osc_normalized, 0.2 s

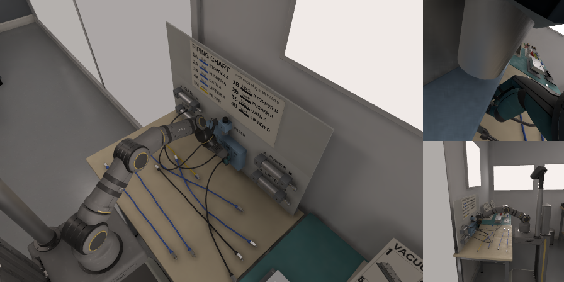R 645 16 75, 30 3 -95, -1 -100 -4, 7, tips 11 30 103, 16 50 105, 2 49 105. Base. Camera 106 -515 1058, 43 49 -75, 76 -65 1

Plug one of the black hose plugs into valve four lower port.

[0.012, 0.001, 0.002, 0.000, 0.000, 0.000, 1.00, 0.000, 0.000, 0.000, 0.000, 0.000, 0.000, 0.000, 0.000, 0.000, 0.000, 0.000, 0.000]
